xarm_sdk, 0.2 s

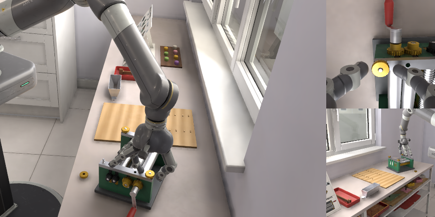R 662 84 146, 0 0 -100, -100 -8 0, 39, tips 0 -32 175, 30 115 165, 0 30 178, -30 115 165. Base. Camera 961 -597 858, -32 78 -54, 89 44 10
arm.set_servo_cartesian([661.9, 83.6, 146.2, 180.0, -0.1, -85.5])
arm.set_gripper_position(218)
arm.move_thumb(0.0, -31.9, 175.3)
arm.move_index(30.3, 114.7, 165.4)
arm.move_middle(0.0, 30.5, 177.8)
arm.move_ring(-30.3, 115.3, 164.8)
base.move(0.0, 0.0, 0.0)

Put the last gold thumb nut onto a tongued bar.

arm.set_servo_cartesian([662.0, 83.7, 148.1, 180.0, -0.1, -85.5])
arm.set_gripper_position(224)
arm.move_thumb(0.0, -32.6, 175.4)
arm.move_index(30.3, 123.7, 157.4)
arm.move_middle(0.0, 30.5, 178.1)
arm.move_ring(-30.3, 124.3, 157.8)
